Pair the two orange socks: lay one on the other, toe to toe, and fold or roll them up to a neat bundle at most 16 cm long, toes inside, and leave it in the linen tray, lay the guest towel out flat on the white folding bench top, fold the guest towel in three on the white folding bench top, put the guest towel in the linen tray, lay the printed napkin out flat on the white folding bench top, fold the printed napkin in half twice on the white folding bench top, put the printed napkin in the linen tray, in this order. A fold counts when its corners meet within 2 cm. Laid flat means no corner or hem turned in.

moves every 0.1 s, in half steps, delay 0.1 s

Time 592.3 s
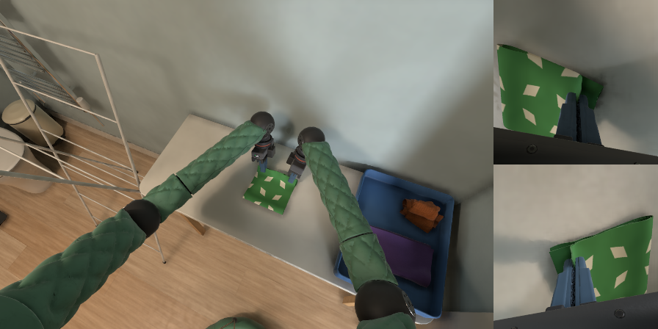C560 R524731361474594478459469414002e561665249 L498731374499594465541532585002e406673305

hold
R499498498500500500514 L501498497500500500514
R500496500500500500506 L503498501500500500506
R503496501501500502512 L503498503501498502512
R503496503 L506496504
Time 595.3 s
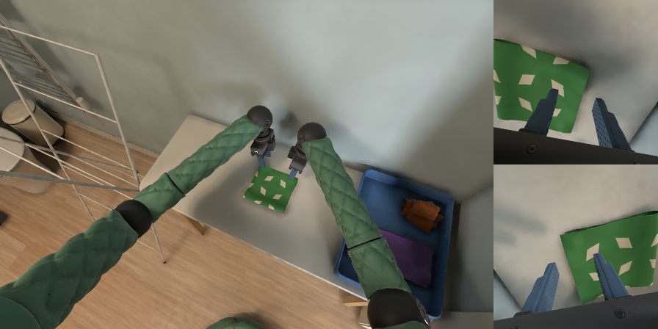C560 R525721364483598497457490410045e568667242 L499720377508598485543511590045e397675303

R457504421520500489500 L465506413520500491500
R458506430522500491488 L468504420522500489487
R468514441520500491500 L473510435520500489500e444526445
R476516451518500492488 L480514452518500492489
R481516462520500491500 L486516465520500491500
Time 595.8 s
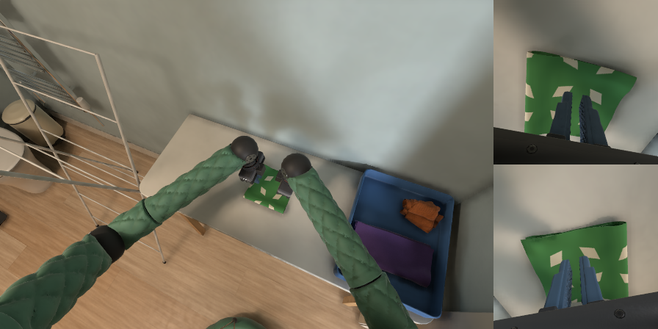C560 R516724346492598516457511410000e573677223 L491723358517599503543490590000e377683288

R489516474518500492500 L490516476518500492500
R492518482513500494500 L493518485513500494500
R496520487508500498500 L494522489507500496500
R499526490504500499500 L496526493
R500528494504500499500 L498528494504500499500
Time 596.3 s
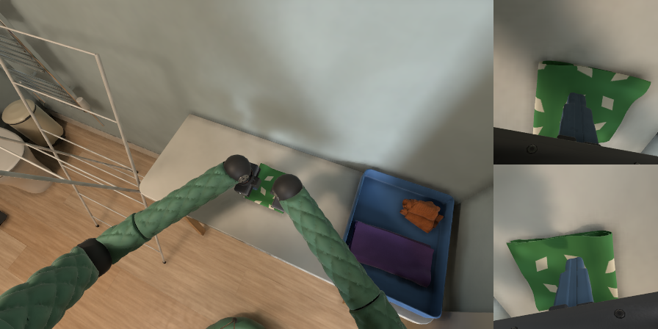C560 R514730342497596526458522412000e573680216 L489729354522597513542479588000e370685281

R501528496 L501526496504500499500
R499526496504500499500 L498522494504500499500
R499518496 L499516496504500499500
R499512496504500499500 L499512496504500499500
hold
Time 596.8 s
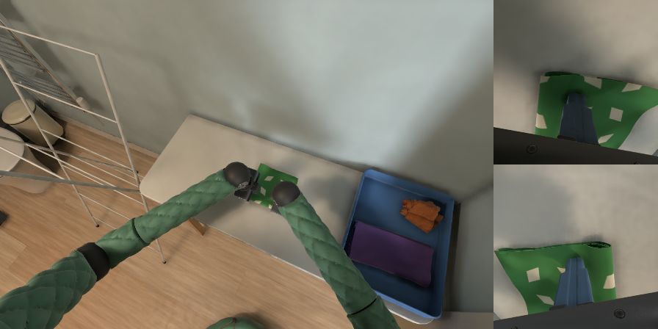C560 R513735342498596529458526413000e572682214 L489735354523596516542475587000e369686278

hold
R501508496
R498508494500500500500 L499502496502500499500
R497508490502500499500 L497502490
R495510485502500499500 L494502487502500499500
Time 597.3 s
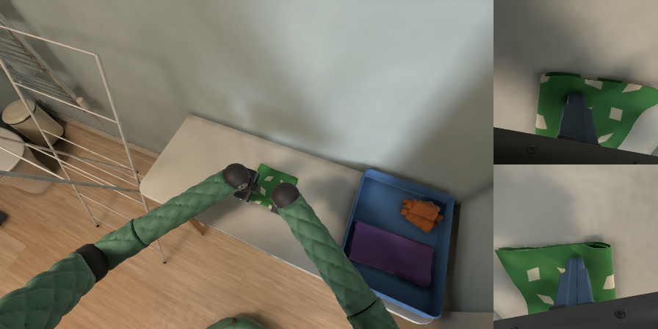C560 R513735341498595531459527413000e572682213 L489735353524596518542473587000e368686278

R494508481502500499500 L492502482502500499500
R492508475502500499500 L491502478502500499500
R491508471 L490504476502500499500
R488506470502500499500 L489504472502500499500
R486506469 L488504470502500499500
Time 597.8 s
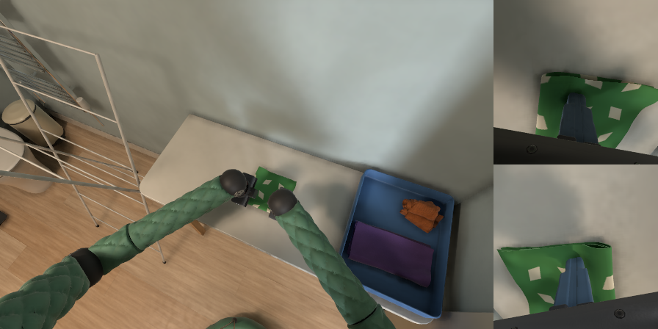C560 R511735337500594533459530414000e573684209 L486735348525595520541471586000e364687274

R488508468 L486504471502500499500
R493508477500500500500 L491504480
hold
hold
hold
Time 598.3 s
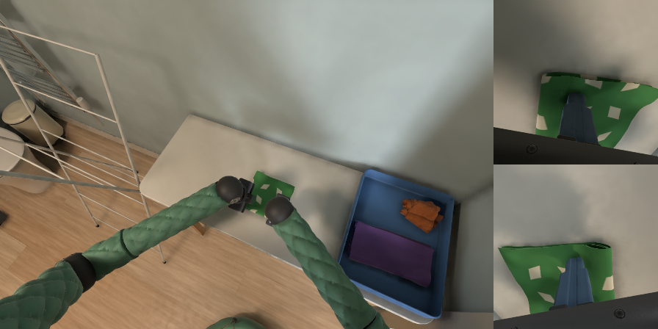C560 R509735333500594534459531414000e573684206 L485735345525594521541470586000e361687272

R489508474500500500500 L491502473502500499500e492508482
R479508450504500499500 L481502449503500497500
R475508437503500497500 L476504439503500497500
R478510440503500497500 L475506443504500499500
R478510446504500499500 L479506448504500499500
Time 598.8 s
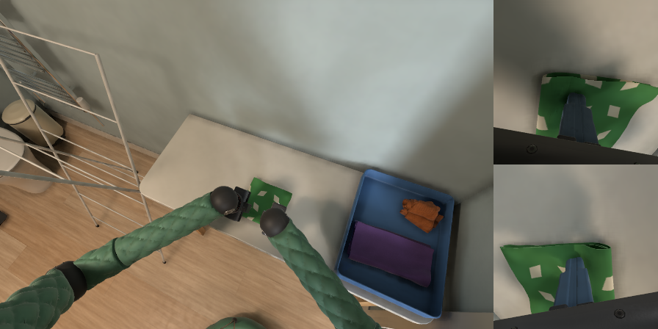C560 R505735322502593537460535415000e574687198 L480735334527593524541466585000e353687264

R480508452504500499500 L480504452504500499500
R479510456504500499500 L482504451504500499500
R480510458 L482504451504500499500
R482510459502500499500 L482504458504498499500
R483508461503500497500 L481502462504500499500e479500469
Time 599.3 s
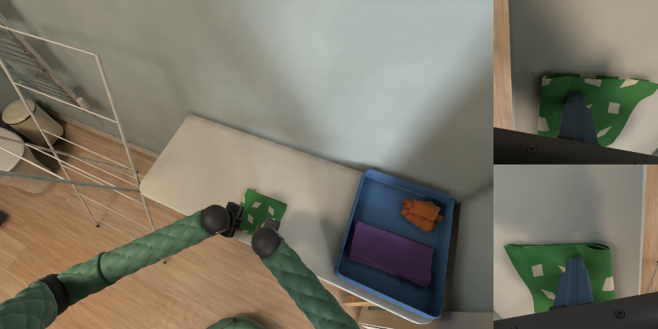C560 R499735312503591541460539417000e574689190 L475735323529591529540461583000e345687256

R484508465503502497500 L482502466503500497500
R485508467504500499500 L485502467503500497500
R488508468504500499500 L487502473504500499500
R491508473504500499500 L490504476504500499500
R490508476502500499500 L491504480506500498500
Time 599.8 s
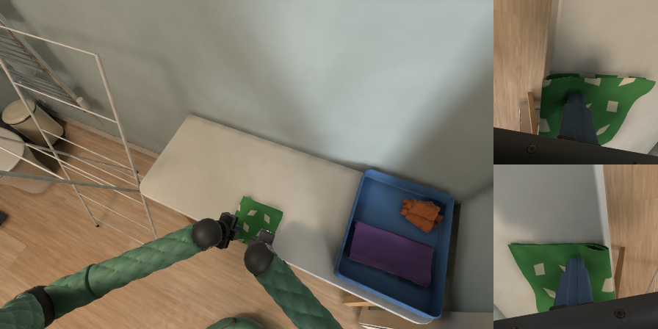C560 R496735305506589546461544419000e573691184 L471735316531590532539457582000e339686249

R491508480504500499500 L492502482506500498500
R492508482504500499500 L492504484504500499500
R495506485503500497500 L494504487504500499500
R496506489 L497504490504500499500
R498506494502500499500 L498504492504500499500
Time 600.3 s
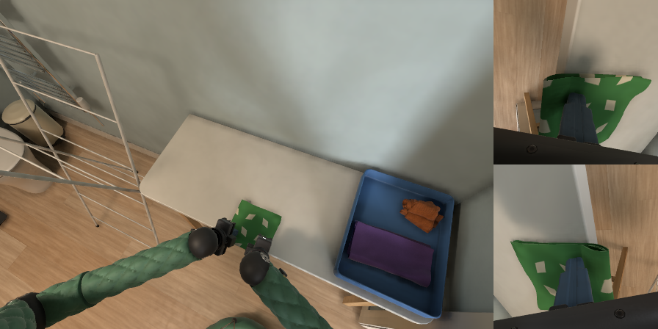C560 R494735302508587549463548421000e573691181 L470734313533587537538452579000e336685246

R501506496502500499500
hold
hold
R501480496504500499500 L499478496503498497500
R500456494510502497514e511494503 L501456496509500495514
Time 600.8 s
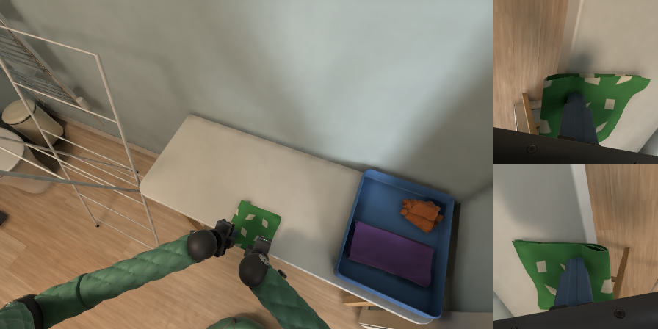C560 R494734302509586551463550422000e573691180 L470733313534586538537450578000e335685244

R499454492516502491507 L499454492516502491507
R498472486520504485510 L496472487520504485510
R491484478522504484500 L489482480522504482500
R484486471524504484505 L486486477523504482509
R485488467522506484500 L487488475524504484500
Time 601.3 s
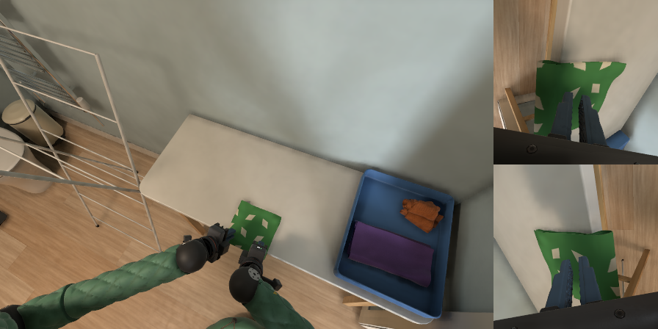C560 R492727298520574565468567433016e572692176 L468726310545573551532433567015e326681236

R487490466522506484505 L490490470522506484505
R488490470522504484500 L491490471522506484500
R489492474524504484507 L490492476524504484508
R491496480525504486500 L492496482524502484500
R493502485523502488508 L494502483523502486507
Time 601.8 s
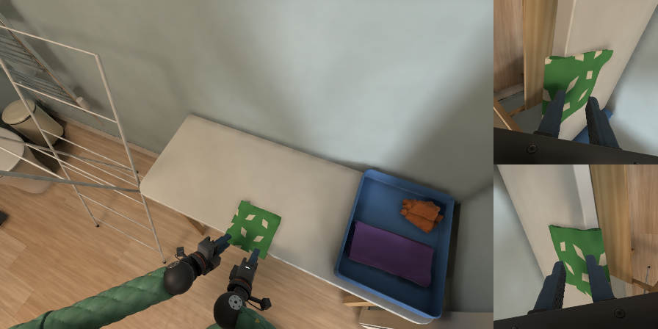C560 R489725291532555577476583450028e568695168 L465724303557554562524417550028e321679217

R497510490525500487500 L495510485525500487500
R499520490525500487507 L496518489526498489508
R499530490525500487500e496502493 L498528486526500489500
R497532490523500488508 L496532487525500487507
R498532492522500491500 L497532490522498489500
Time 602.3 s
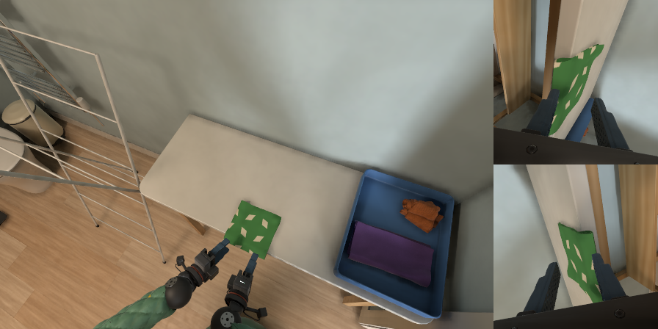C560 R488731289537532587486595471051e566695165 L463730301562532572514406530050e334683186

R498532492518500492500 L499532492518498492500
R499526496515500493500 L500526494515500493500
R499512498509500495500 L499514496509500495500
L497504499
R497498499
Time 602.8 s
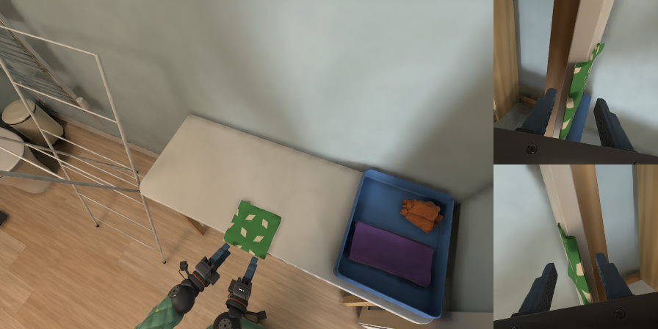C560 R488736288539520590491598481051e564696165 L463736299563521575509402519050e355687164

hold
hold
R499498498
R499500498 L500498500
R498500501
hold
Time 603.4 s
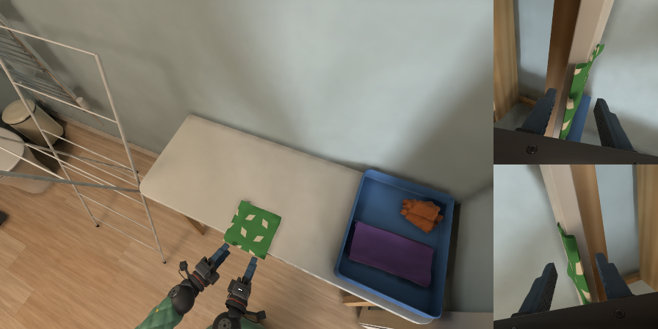C560 R488737288538521590491598481051e564697165 L463736300563521575509402519050e355687164

hold
hold
hold
Re487506479
Re471512457
Re462512449
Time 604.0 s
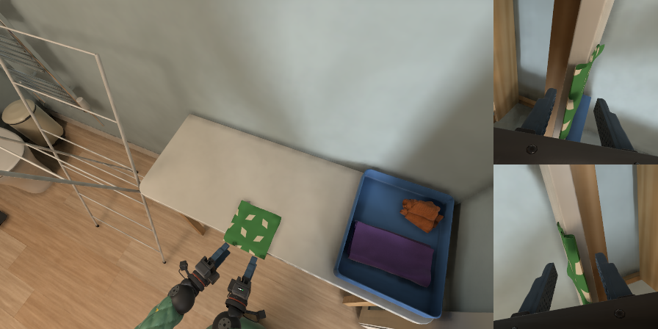C560 R488737289538521590491598481051e561698161 L463736300563521575509402519050e355687164

Re460512450
Re459510450
Re459510452
hold
hold
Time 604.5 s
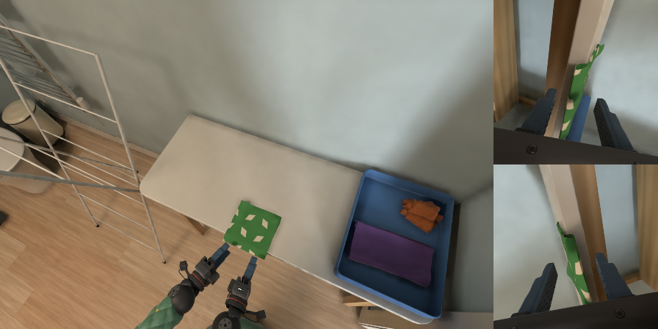C560 R487737288538521590491598481051e551700150 L463736300563521575509402519050e355687165

hold
R501498497
hold
hold
R511508520506500498500 L509510520506500498500
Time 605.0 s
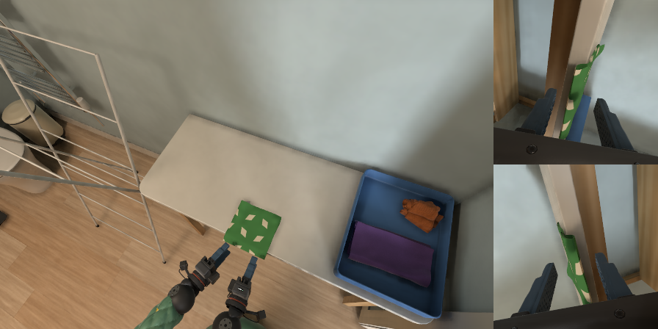C560 R488736288538521590491598481051e551700150 L463736300563521575509402519050e355687165

R520514542510500497500 L518518541510500497500
R522510541509500495500 L521514537509500495500
R515498527505500496500 L513500525508500498500
R506494513506498498500 L506494513506500498500
R502492508506498498496 L502492508504500499496
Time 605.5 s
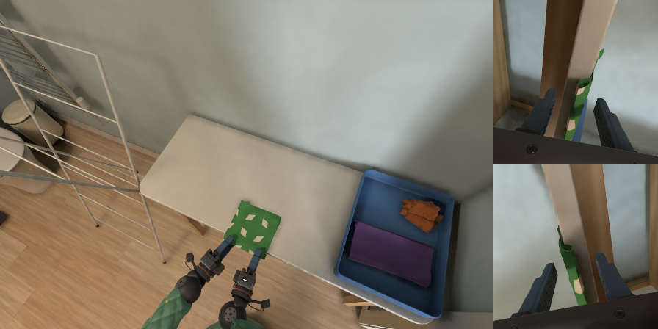C560 R492738297539514591494599488051e552701156 L467738308564513576506401512050e369692165

R501490502 L501490502
R500488500502500499495 L499488498502500499492
R501488497 L499488496
R501488496500500500496 L499486496500500500497
R498488494 L499486496
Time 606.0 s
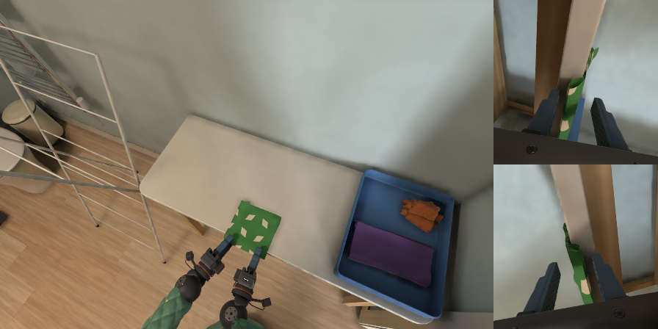C560 R492736297538512592495599489039e552700156 L467736308564512576506401511039e368692165

R496488495498500501497 L498488492498500501497
R498488492 L498488492
R497488490498500501497 L496488495498500501496
R498492492 L498492494
R498492494498500501497 L498494494498500501497
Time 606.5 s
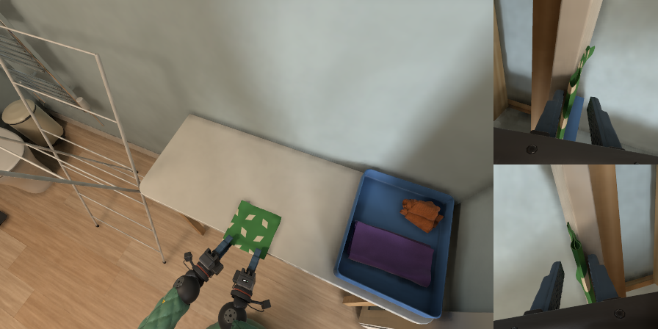C560 R491734296538513591494599488033e552700154 L466734307564514576506401513032e363691166

R499494498496500501500 L501496497
R501498502497500503497 L501496504496500501497
R504500507497502503500 L504498507494500502500
R505500509496502501500 L503498510497500503500
R504498507496500501500 L502498506
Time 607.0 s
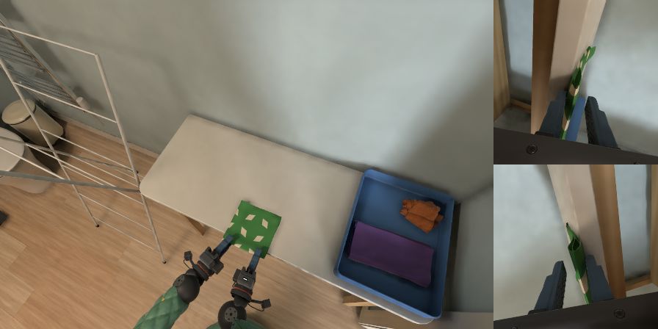C560 R492734297539517591493599485027e552701155 L467733308563517575508402516026e358691172

L501498502498500501500
hold
hold
hold
hold
R499502498500500500494 L499500498500500500495
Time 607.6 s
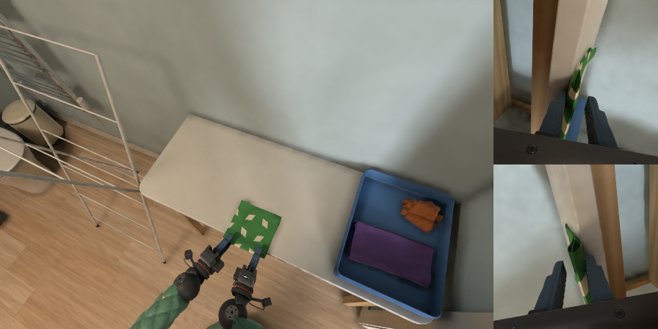C560 R492734297538518591492598484027e552700155 L467733309563518575508402517026e356691173

R499504498500500500489 L499504496500500500490
R499504496 L499504496
R499504496502500499494 L499504496502500499488
R499504496 L499502496
R499502498500500500497 L499502496500500500497
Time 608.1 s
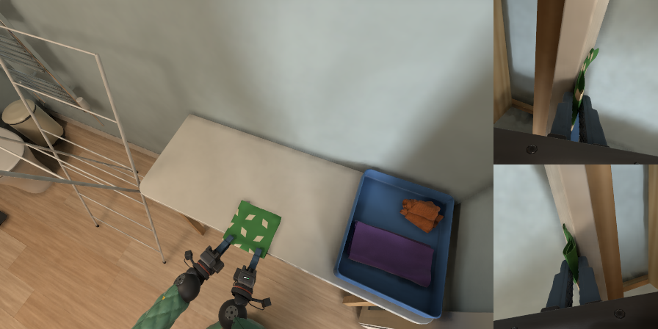C560 R492735297538518591492598484009e552701155 L467735308563518575508402516010e359691171

R499500498 L499502498
R499500498 L499502498
R499500498
hold
R499498498500500500490
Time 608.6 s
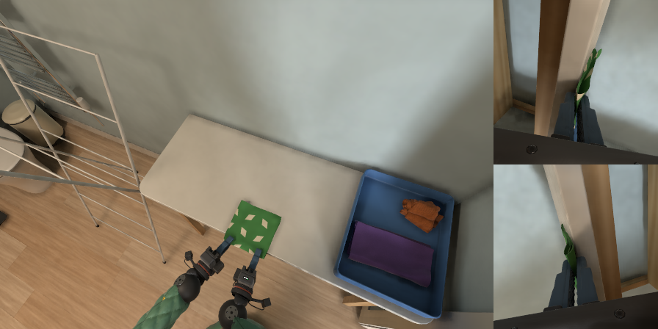C560 R492736297538518591492598484006e552701155 L467736308563518575508402517006e359691171

L501498497
hold
hold
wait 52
R500488500495500504500 L502486499495500504500
R500478500487500506500 L501476497487500506500
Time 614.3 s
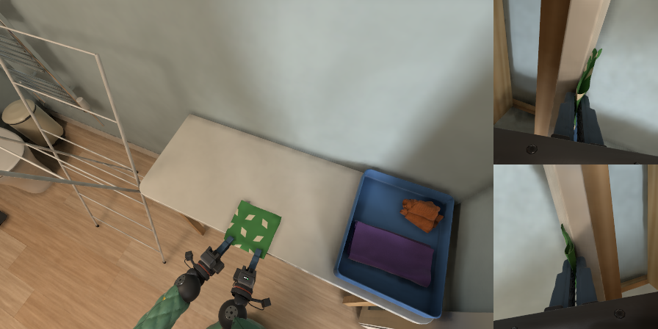C560 R492736297538518590492598483004e551701154 L467736308563519575508402518006e355691174

R497472497484500508500 L499470498485500507500
R496472495484500508500 L500470500484500508500
R499466496482500508500 L501466502482500508500
R502462499480500509500e508498510 L501466502480500511500
R503460503478500511500 L504462505478502511500
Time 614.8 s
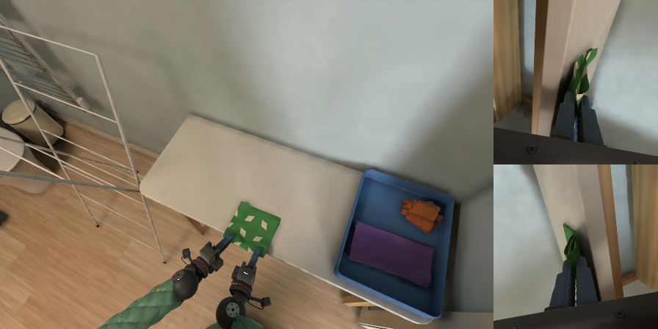C560 R491728297536535586485594468004e552700154 L467728308561534572514406532006e330684203

R508462504478500511500 L508460506478502511500
R508462504480500511500 L506458504478500511500
R508458504480500509500 L503456503478500509500
R507454502478500509500 L501454502480502509500
R504454501478500511500 L501456497480502511500
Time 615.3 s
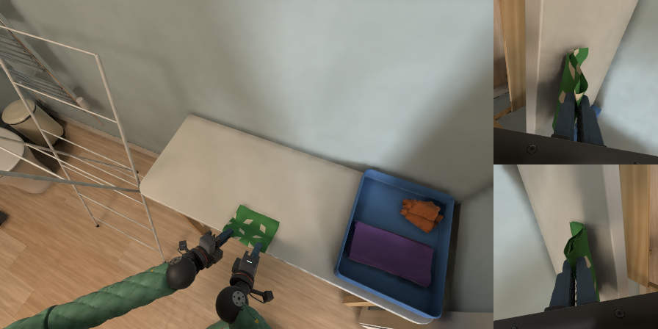C560 R493718298532554578477584451004e553700159 L468718310557553563523416550005e320677231

R503454495480500511500 L504456494480500511500
R506452492482500508500 L508452493480500509500
R510446491482500508500 L511448488482500508500
R513442489482502508500 L511444484482500510500
R514446485482500508500 L511444484482500510500
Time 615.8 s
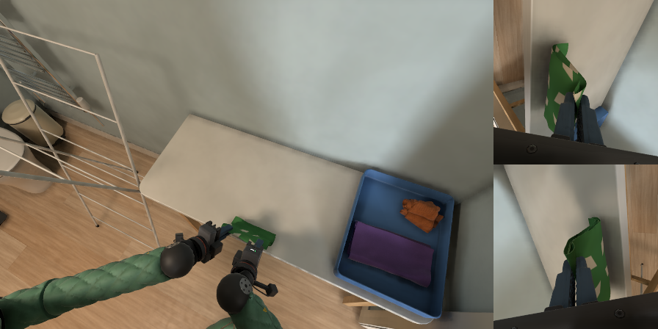C560 R494706297526570566470571437004e552701165 L469706308552568552530429564005e321674247

R513454481482500508500 L515448487482500508500
R512462479482500510500 L518458484482500508500
R515472480484502508500 L519470481484502508500
R521480480487500506500 L523478480487502506500
R527488481 L527486481
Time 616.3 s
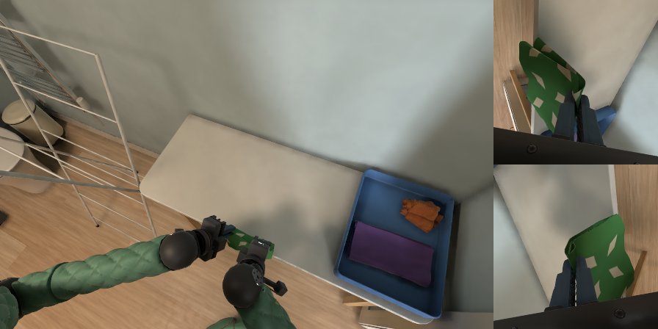C560 R498696293521581554465558426004e552701168 L473695305546579540535442574005e329677257

R533492479496500501500 L531490479496500501500
R537490479 L535492478
R541490478496502501500 L540492474499500503500
R544492475 L544494473497500503495
R547494470498500501500 L549494471
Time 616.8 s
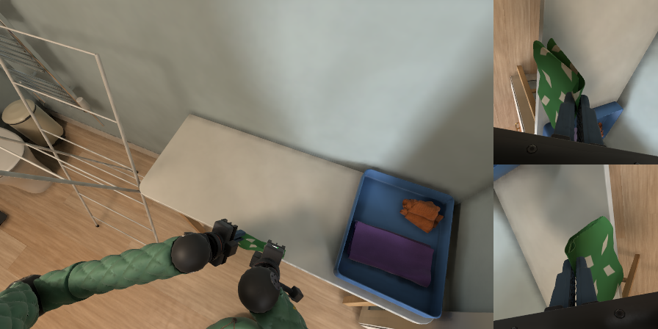C560 R507694288520584551464555425004e559698162 L482693299545581537536445575005e341684257

R548496467498500501500 L553496470498500501500
R554494465496500501500 L558496464496500501500
R562494463496500501500 L562496463
R566494457 L567496461498500501500
R565492454499500503500 L567496461498500501500
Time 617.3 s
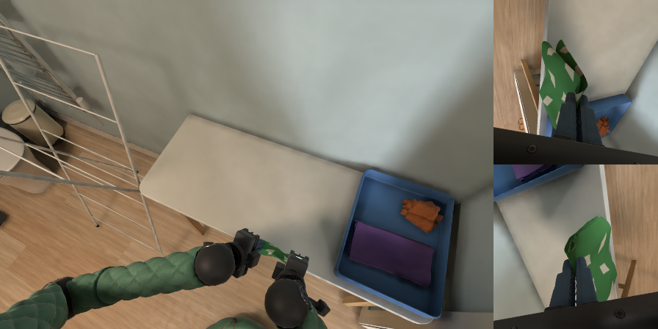C560 R522693279519585549463553423004e571693150 L498693291544583535537448577003e360693256

R565494454497500503500 L567496459497500503500
R563498456496500501500 L565496462
R541500472 L543496476498500501500e557518488
R513498489 L514498491
hold
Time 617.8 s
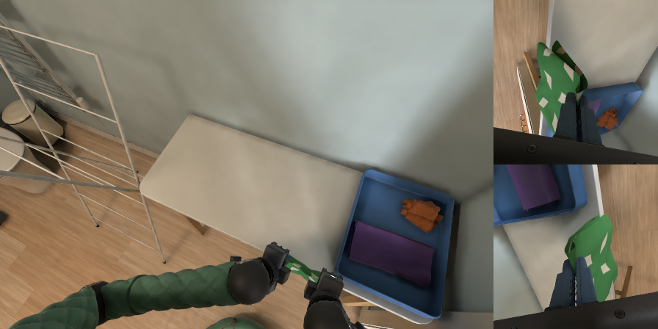C560 R537693270517586548463551422004e581685139 L513693283543584533538450578003e375698253

hold
hold
hold
hold
L497498499
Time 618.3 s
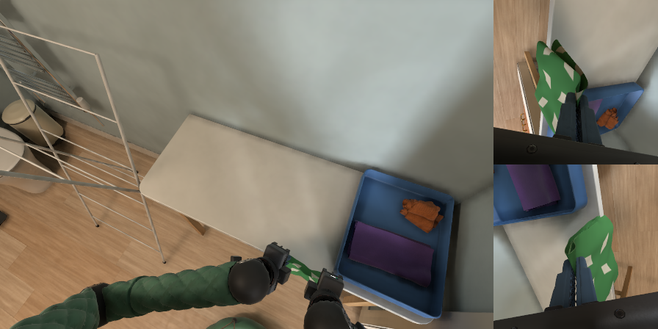C560 R536692270518586548463551422004e581685139 L512693283543584533537450578003e375698253

hold
hold
hold
hold
Re473516494
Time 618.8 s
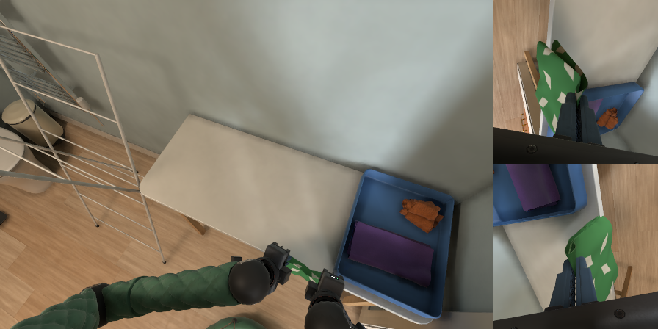C560 R536692270518586548463551422004e581685139 L512693283543584533537450578003e375698253

Re441530488
Re424536485
Re420536486
Re418534489
Re417532491 L497498499
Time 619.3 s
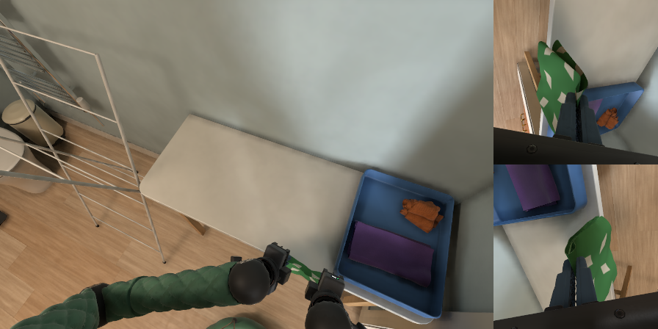C560 R536692270518586548463551422004e563694134 L512693283543584533537450578003e375698253

Re414530494
Re413528497
Re411524500
Re410520502
Re409518505
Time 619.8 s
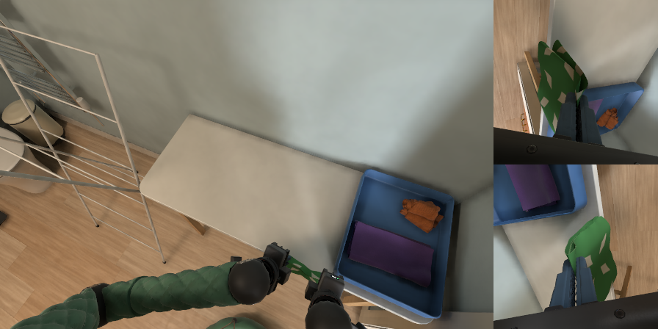C560 R536692270518586548463551422004e539700132 L512693283543584533537450578003e375698253

Re424514506
hold
hold
hold
R522500489 L517498488
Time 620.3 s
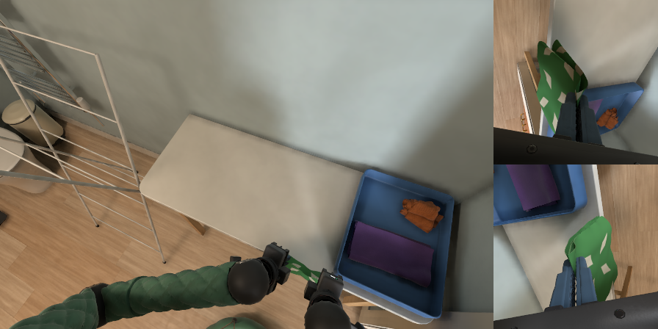C560 R536692270518586548463551422004e529702132 L512693283543584533537450578003e375698253

R540500481 L535500478
R549500476e526492477 L546498474
R551500475 L548496474
R551500475 L548496474
R549500476 L545498477
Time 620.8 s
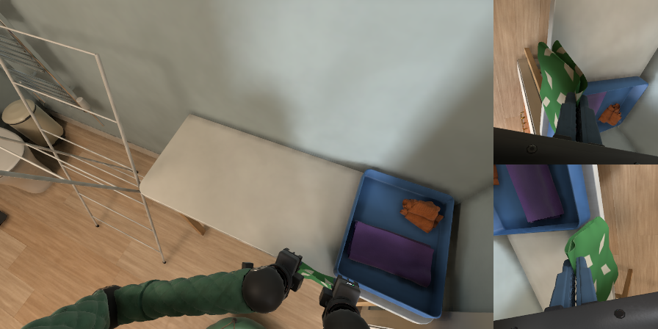C560 R547693265518586548463551422004e536699125 L522693278543584533537450578003e387701251

R546498479e527488479 L545500477
R542496480 L541500478
R542496480 L539500477
R543494477 L543498476
R543494477e523488480 L543498476
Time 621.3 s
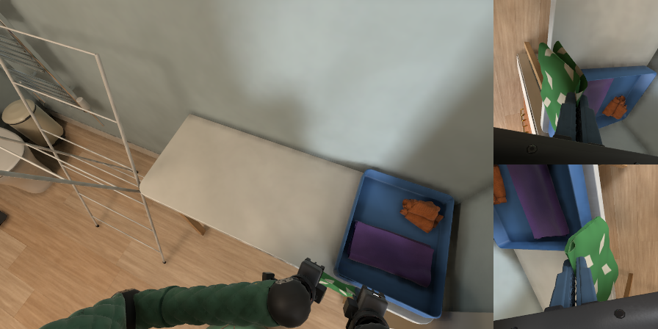C560 R560693260518586548463551422004e544695118 L535693272543584533537450578003e400703249

R543498477 L543498476
R543500477 L541498476
R541498476 L543498476
R539496477e518486477 L541498476
R543496476 L543498476
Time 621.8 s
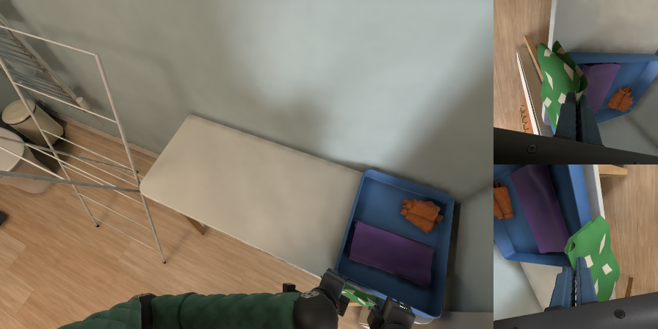C560 R572693254518586548463551422004e549691111 L547694265543584533538450578003e412703246

R542498476 L543498477
R542498476e520482477 L541498478
R543498476 L541498478
R538496475 L540498481
R522496484 L523498488
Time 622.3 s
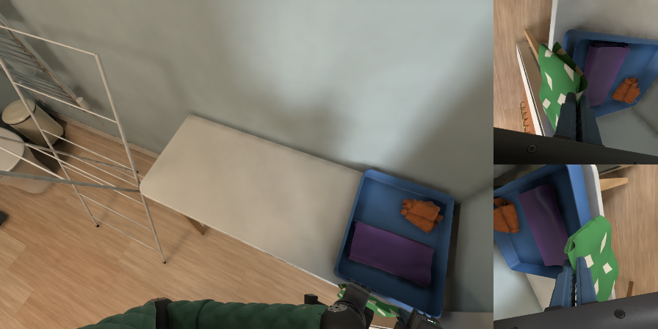C560 R584693247518586548463551422004e554685104 L559694260543584533538450578003e423702243

R506496494 L505496496
hold
hold
hold
hold
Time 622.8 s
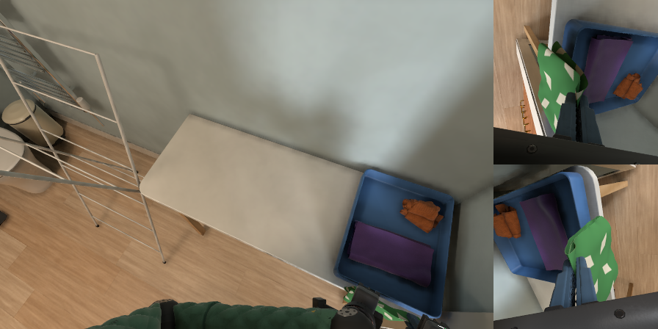C560 R586693246518586548463551422004e554685103 L561694259543584533537450578003e424702243

hold
R504498513498500501500 L504498511
R509500529e518516541 L509500527498500501500
R514504535498500501500 L513502534496500501500
R514506535498500501500 L515502533
